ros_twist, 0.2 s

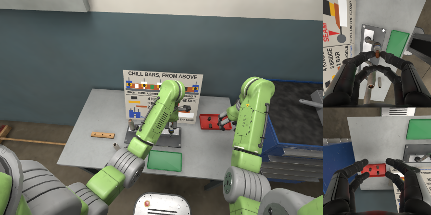R 463 -284 1041, 0 0 -100, -1 100 0, 39, tips 18 -27 146, 18 28 146, -18 28 147, -18 -27 146. L 474 -3 997, 0 0 -100, -99 -16 0, 9, tips 19 13 146, 18 -12 146, -18 -6 143, -18 6 143. Base. Head 5 55. Camera 105 5 1666, 57 5 -82, 9 -100 0

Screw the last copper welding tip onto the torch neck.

right_twist: {linear: {x: 0.005, y: 0.010, z: 0.000}, angular: {x: 0.00, y: 0.00, z: 0.00}}
right_gripper: {position: 0.039}
right_thumb: {thumb_x: 0.000, thumb_y: 0.000, thumb_z: 0.000}
right_index: {index_x: 0.000, index_y: 0.000, index_z: 0.000}
right_middle: {middle_x: 0.000, middle_y: 0.000, middle_z: 0.000}
right_ring: {ring_x: 0.000, ring_y: 0.000, ring_z: 0.000}
left_twist: {linear: {x: -0.001, y: 0.010, z: -0.004}, angular: {x: 0.00, y: 0.00, z: 0.00}}
left_gripper: {position: 0.000}
left_thumb: {thumb_x: 0.000, thumb_y: 0.000, thumb_z: 0.000}
left_index: {index_x: 0.000, index_y: 0.000, index_z: 0.000}
left_middle: {middle_x: 0.000, middle_y: 0.000, middle_z: 0.000}
left_ring: {ring_x: 0.000, ring_y: 0.000, ring_z: 0.000}
cmd_vel: {linear: {x: 0.000, y: 0.000}, angular: {z: 0.00}}
head: {pan: 0.00, tilt: 0.00}
